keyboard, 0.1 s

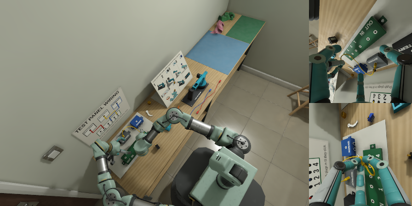R -201 1132 437, -11 74 67, 11 67 -73, 5, tips 0 -7 147, 13 6 149, -10 5 150. L -326 1096 321, 34 92 21, -78 40 -48, 104, tips 0 60 147, 52 -30 147, -52 -30 146. Base. Camera 2069, -9 85 52, 99 10 0

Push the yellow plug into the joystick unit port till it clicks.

R> a1 r2 w1 k3 e2 x5
